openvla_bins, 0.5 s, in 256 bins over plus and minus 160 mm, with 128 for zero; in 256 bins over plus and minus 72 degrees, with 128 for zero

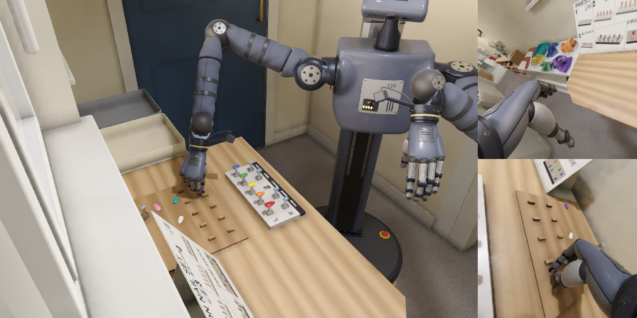R -127 103 1298, 4 76 65, -29 63 -72, 0, tips 15 39 124, 17 55 125, 7 44 65, -10 41 59, -21 41 53. L 402 47 929, 2 80 59, 18 -59 79, 96, tips 15 12 123, 21 -106 124, 4 -106 125, -13 -107 122, -28 -104 102. Base. Camera 873, -2 -80 -59

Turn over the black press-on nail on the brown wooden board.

128 128 128 126 128 129 0 128 127 129 127 129 128 128 128 129 128 128 129 127 129 128 128 128 128 128 128 128 255 128 128 128 128 128 128 128 128 128 128 128 128 128 128 128 128 128 128
